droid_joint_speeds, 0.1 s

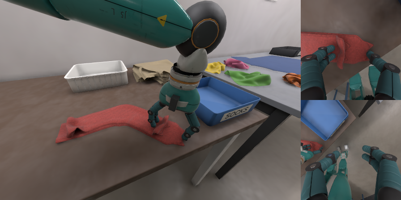R joints 85 84 -58 108 -76 99 -33, 415 -317 281, 1 1 -100, -20 -98 -1, 56, tips 0 -37 146, 12 36 147, -12 36 147. L joints 87 24 -87 91 -101 79 -25, 397 -17 20, 2 7 -100, -38 -92 -8, 78, tips 0 48 146, 12 -47 147, -12 -47 147. Torso joints 484. Base. Head 8 35. Camera 195 12 257, 81 11 -57, 14 -99 0

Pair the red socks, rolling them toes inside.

[0.00, -0.01, 0.00, -0.01, 0.00, 0.00, -0.01, 0.56, 0.000, 0.000, 0.000, 0.000, 0.000, 0.000, 0.000, 0.000, 0.000, -0.01, 0.00, -0.01, -0.02, -0.01, -0.01, -0.02, 0.42, 0.000, -0.028, 0.000, 0.000, 0.017, 0.000, 0.000, 0.017, 0.000, -0.001, 0.000, 0.000, 0.00, 0.00, 0.00]
